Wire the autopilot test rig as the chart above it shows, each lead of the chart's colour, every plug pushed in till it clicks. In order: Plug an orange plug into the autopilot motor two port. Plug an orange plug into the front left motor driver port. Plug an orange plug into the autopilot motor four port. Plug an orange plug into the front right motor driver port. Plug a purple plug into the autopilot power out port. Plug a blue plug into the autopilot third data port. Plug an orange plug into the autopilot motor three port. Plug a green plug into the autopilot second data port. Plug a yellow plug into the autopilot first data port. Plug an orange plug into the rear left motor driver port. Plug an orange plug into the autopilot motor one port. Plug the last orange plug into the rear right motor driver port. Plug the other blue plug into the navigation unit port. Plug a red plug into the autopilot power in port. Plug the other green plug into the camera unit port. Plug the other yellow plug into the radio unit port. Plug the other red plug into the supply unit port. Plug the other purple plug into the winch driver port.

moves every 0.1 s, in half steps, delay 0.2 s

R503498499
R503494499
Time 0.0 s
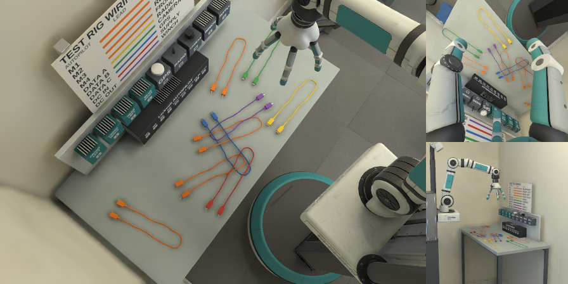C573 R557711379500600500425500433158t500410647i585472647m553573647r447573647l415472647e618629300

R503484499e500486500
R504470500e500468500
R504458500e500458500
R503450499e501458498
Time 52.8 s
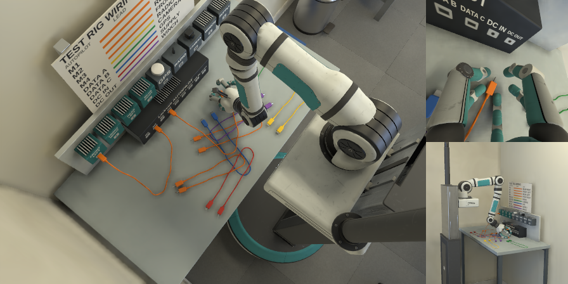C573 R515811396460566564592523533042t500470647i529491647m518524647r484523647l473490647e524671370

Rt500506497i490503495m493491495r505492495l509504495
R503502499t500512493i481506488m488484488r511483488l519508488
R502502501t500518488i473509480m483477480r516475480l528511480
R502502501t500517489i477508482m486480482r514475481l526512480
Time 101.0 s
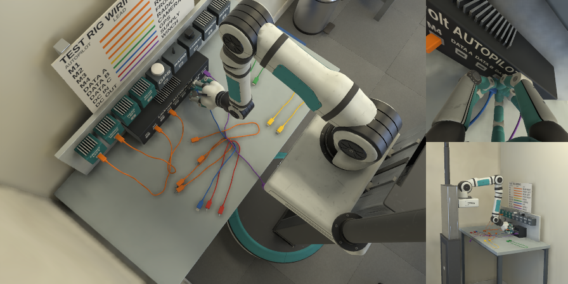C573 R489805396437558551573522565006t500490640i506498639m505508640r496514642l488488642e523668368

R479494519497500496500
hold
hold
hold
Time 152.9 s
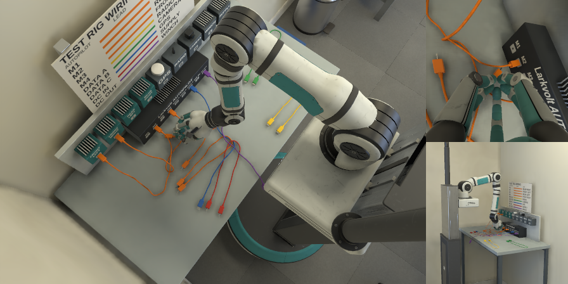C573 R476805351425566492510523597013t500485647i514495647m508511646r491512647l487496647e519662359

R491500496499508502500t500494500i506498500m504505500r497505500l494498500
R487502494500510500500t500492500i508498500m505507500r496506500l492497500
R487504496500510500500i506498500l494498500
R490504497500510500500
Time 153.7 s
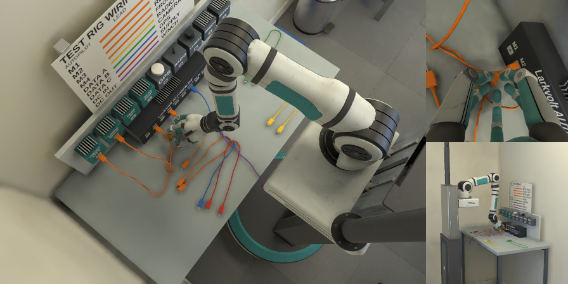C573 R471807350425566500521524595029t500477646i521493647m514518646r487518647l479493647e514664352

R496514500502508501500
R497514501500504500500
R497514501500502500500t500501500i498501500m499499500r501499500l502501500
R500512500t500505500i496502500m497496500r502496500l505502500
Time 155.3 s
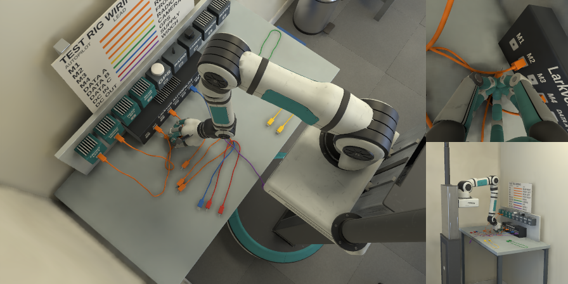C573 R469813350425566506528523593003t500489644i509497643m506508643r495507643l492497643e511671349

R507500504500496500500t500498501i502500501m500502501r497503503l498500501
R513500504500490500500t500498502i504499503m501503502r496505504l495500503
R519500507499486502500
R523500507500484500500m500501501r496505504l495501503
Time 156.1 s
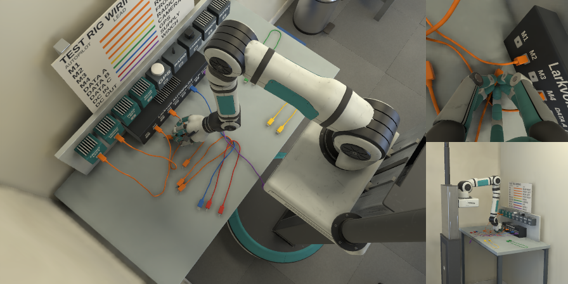C573 R474813352425566494513523596012t500486647i513496646m508512647r492511647l488495646e516671359

R512500504t500495500i504498500m503504500r495507501l489499502
Rt500492499i508497500m505506500r492510500l485497501
R503498499t500490499i510497500m506508500r489514500l480496501
R503496499t500489500i512496500m507509500r487519500l475493501
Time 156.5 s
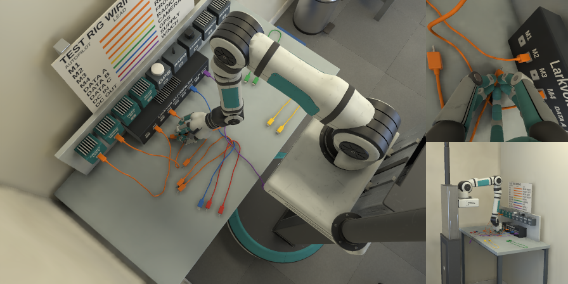C573 R476813352425565490507523597018t500482647i516495646m510514646r490512646l486496645e518670362

R504496500t500490500i510497500m506509500r486521501l473491502
R504498500r487521502l474490503
R503500499t500497500r488520503l477491504
R503502499r490517503l480492504
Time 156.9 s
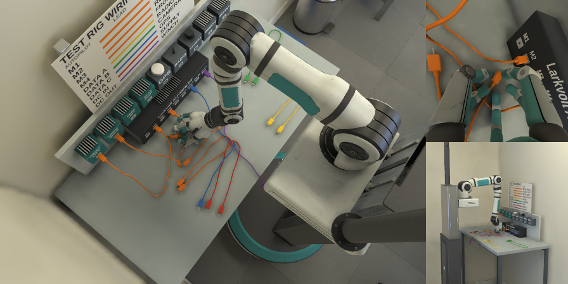C573 R475811353425566490507523597042t500470646i528491646m517524646r482522643l473493643e519668362

R504502497r492515503l482492504
R504502497r493514503l484493504
R503500499r494512504l486493505
R501498498r495511504
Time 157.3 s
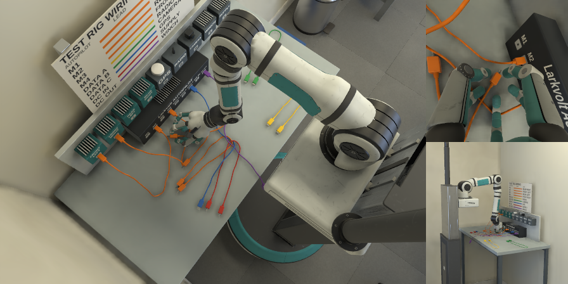C573 R475810352426566490507523597049t500469647i529491646m518525646r478528645l466491644e518667361

R501498498r497509504l489493505
R501498498r498507503l492493504
Rr500505503l494494504
R504500497r501503502l496495502
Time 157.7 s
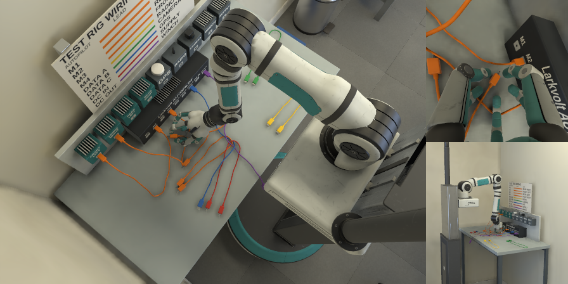C573 R474809352426566489507523597051t500469647i529490646m518525646r477532648l463489648e519666361

Rr502501501l498497501
Rr502500500l499498501
R501500498r502498499l501499500
R494500499499504502500r503497499l502499500
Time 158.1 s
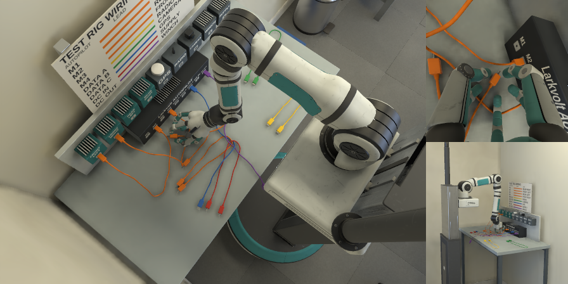C573 R474809352426566489507523597051t500469647i529490646m518525646r478532649l464487649e519666361

R487502498499510502500r503496499l502500499
R481502497502514501500r503496499l503501499
R480502499502514501500r502496499l503502499
R485504499500512500500l503503499
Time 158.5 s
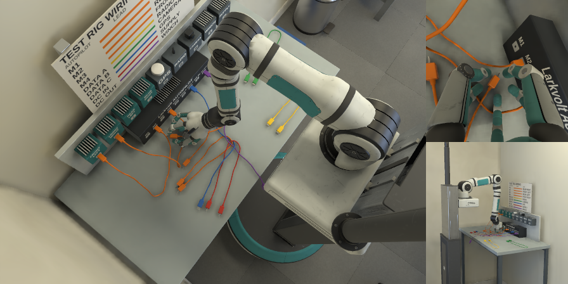C573 R472810352425566494513524596048t500469647i529491646m518525646r481528648l467487648e516667357

R491504500500508500500r500498499l502503499
R496502500l501503500
R500502500501502503500t500502500i499500500m499499500r501497499l501503500
Rt500505500i496501500m497496500r503495500l504503500
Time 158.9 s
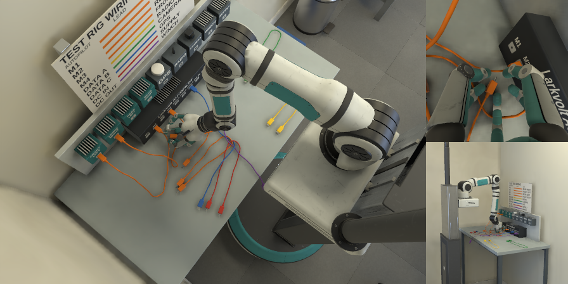C573 R469811352425566499519524595046t500469647i529491646m518525646r482525647l471489647e514668354

R502502501t500508500i493502500m495493500r505492500l507504500
R502504501500500500500t500510500i490503500m494491500r506492500l509505500
R502504501t500505500i496502500m497496500r503496500l504503500
R502502501t500505500i496502500m497496500r500500499l498501500
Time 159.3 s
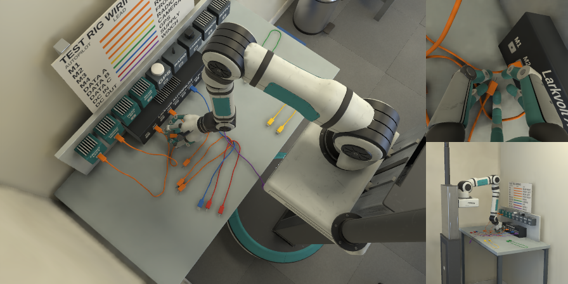C573 R469812352424566499519524595032t500476647i524492646m514520647r486519647l478491647e514669354

R502502501t500503499i498501499m498498499r502495498l503503499
R502502501t500508496i491503495m494492495r506489494l510506495
R502502501t500512493i484505491m490486490r511483490l517508491
Rt500513493i483505490m489485490r511481489l518510489
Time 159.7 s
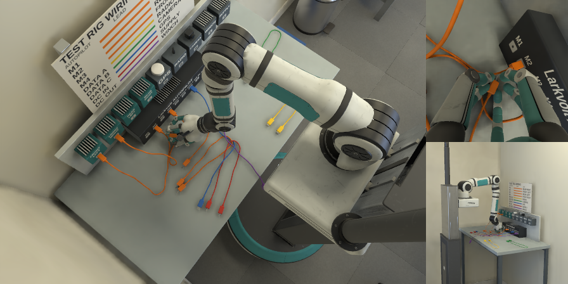C573 R469812352425566499519524595023t500481646i519494645m511515646r490518646l482491646e514669354

Rt500509496i489503494m493490494r507483491l514510491
Rt500505497m496494496r504485492
R504496500t500504498i495502498m496495497r503486493l510510494
R503488499t500492504i509498506m506508505r494502502l495502503
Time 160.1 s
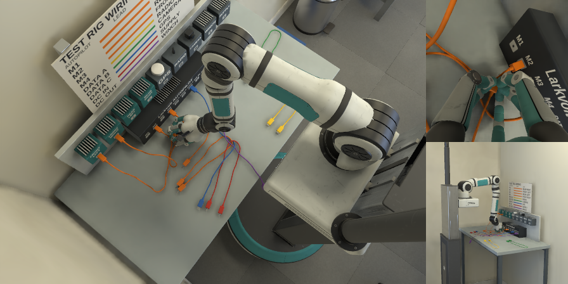C573 R469813352424566499519524595008t500488643i509496641m506508641r496515644l487490644e514670354

R502482501t500493504r493501503l493504503
R506482501t500498503i505499505
R512484499t500500501i501500501m501501501r498496499l501505499
R517482497t500510495i487504493m492489493r507485491l515508492
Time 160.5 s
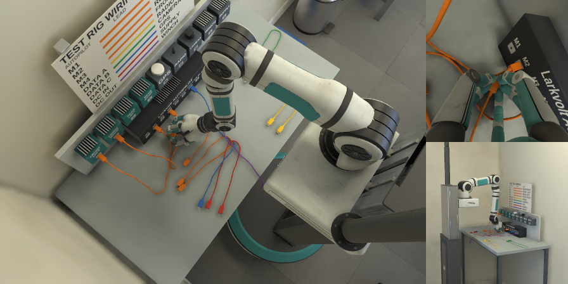C573 R469810352425566499519523595022t500482646i517495646m510514645r490518647l481491647e514667354

R524476496t500518489i475508483m484478484r515474482l528512482
R529470496t500521485i472509478m482475478r517470476l532515476
R526470497t500516489i478507482m486481483r513473479l526516479
R519482498t500512492i483506486m489484486r510477483l522516483
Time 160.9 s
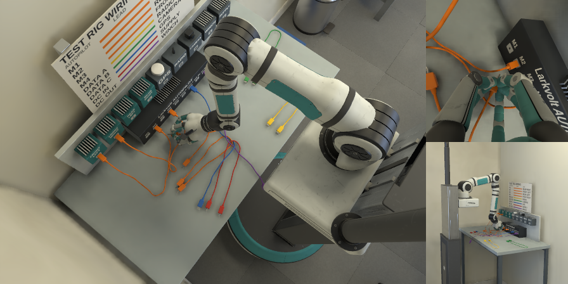C573 R473805351424566499519523595006t500490642i508497642m505507642r496514644l489489644e516662354

hold
Ri482506487m488484486r510477483
hold
R503498499500502500500
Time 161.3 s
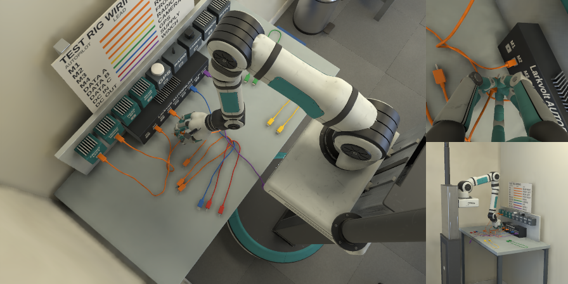C573 R475803351424566499519523595006t500491642i508498641m505507642r496514644l489489644e517660355

R504500502501512503500i483506487
R504500502502522505500m489484486l521516483
R504502502503524508500i483505487r510477483
R503502504503524508500t500511493m489484487
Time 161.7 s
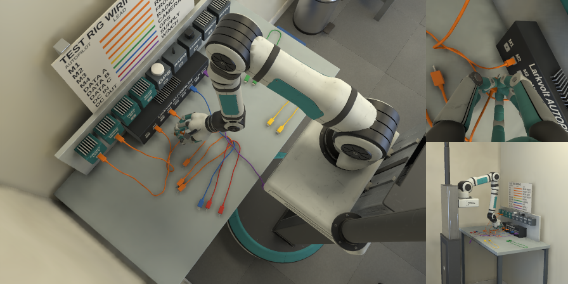C573 R476803351424564506527523593006t500491642i508498642m505508642r496514644l489489644e515662352

R502502505504526506500m489485487r510478484l521515484
R500500504504526506500i484505488
R498500504504524506500l520515484
R498502504502522505500t500510493r509478484
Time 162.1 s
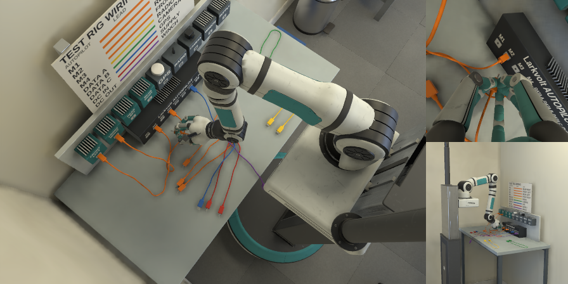C573 R475804353423560522543523587006t500491642i508498642m505508642r496514644l489489644e510665344

R497502505501522507500m490486488r509478485l520515485
R496500507501522507500i485505489r509479485l519515485
R495500506502520505500
R494500508503520504500
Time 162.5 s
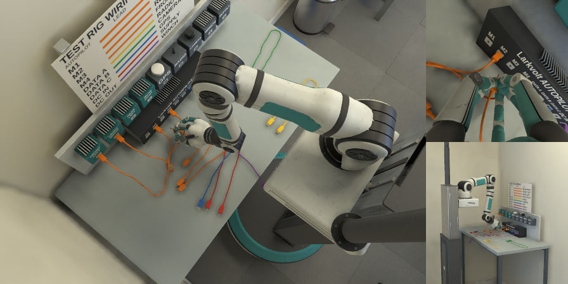C573 R474804354425556535556525579006t500491642i508498642m505508642r496514644l489489644e507668336

R490500511502520505500
R485500512502518505500
R482500513503518504500
R482500513503516504500
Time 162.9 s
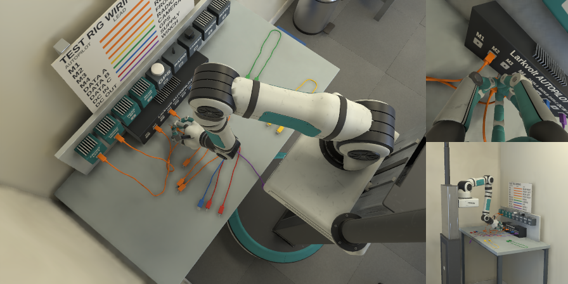C573 R471805357429553546566526571006t500491642i508498642m505508642r496514644l489489644e506670330

R489500508501510503500
hold
hold
hold
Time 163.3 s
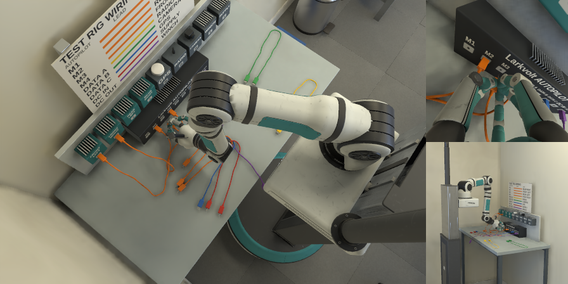C573 R469805359432552552571527566006t500491642i508498642m505508642r496514644l489489644e505671327

R497498505
R494498508499502497500
R494498508
R495498506498500499500
R496498507
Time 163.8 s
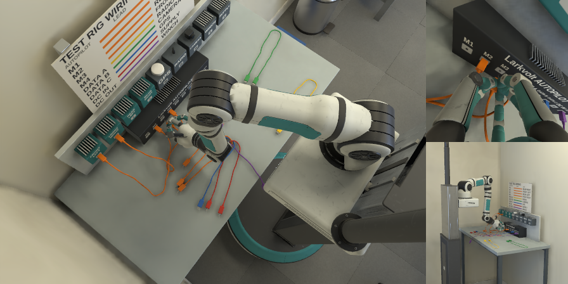C573 R467805360433552553572526565006t500491642i508498642m505508642r496514644l489489644e505671328

R495498506
R492498507
R491498509
R494496508
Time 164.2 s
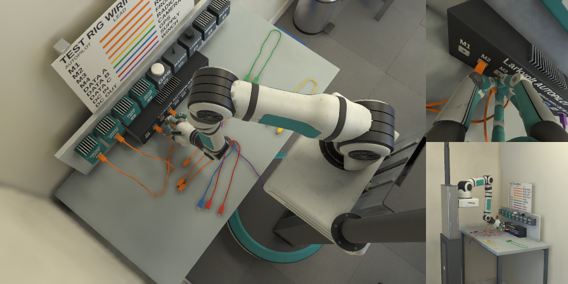C573 R466805361433553552571526565006t500491642i508498642m505508642r496514644l489489644e505670329

R495496506r509478485
Rl520515485
hold
Rt500513491i481506485m488482484r511475481l523516481
